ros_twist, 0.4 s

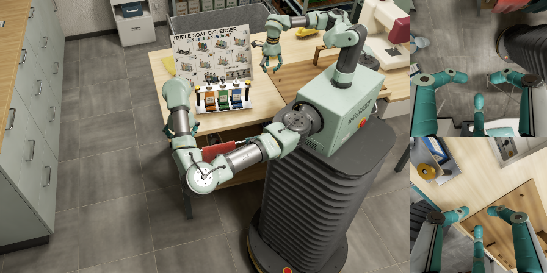R 497 -244 169, 1 0 -100, -8 -100 0, 40, tips 0 -28 147, 24 13 147, -24 14 147. L 321 460 314, 0 0 -100, 0 -100 0, 44, tips 0 30 132, 26 -15 133, -26 -15 133. Base. Camera -349 936 1231, 51 -44 -74, -69 -73 -4

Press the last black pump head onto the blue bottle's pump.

right_twist: {linear: {x: -0.096, y: -0.219, z: -0.044}, angular: {x: 0.01, y: -0.01, z: 0.05}}
right_gripper: {position: 0.040}
right_thumb: {thumb_x: 0.000, thumb_y: 0.000, thumb_z: 0.000}
right_index: {index_x: 0.000, index_y: 0.000, index_z: 0.000}
right_middle: {middle_x: 0.000, middle_y: 0.000, middle_z: 0.000}
left_twist: {linear: {x: -0.001, y: -0.001, z: 0.001}, angular: {x: 0.00, y: 0.00, z: 0.00}}
left_gripper: {position: 0.044}
left_thumb: {thumb_x: 0.000, thumb_y: 0.000, thumb_z: 0.000}
left_index: {index_x: 0.000, index_y: 0.000, index_z: 0.000}
left_middle: {middle_x: 0.000, middle_y: 0.000, middle_z: 0.000}
cmd_vel: {linear: {x: 0.000, y: 0.000}, angular: {z: 0.000}}
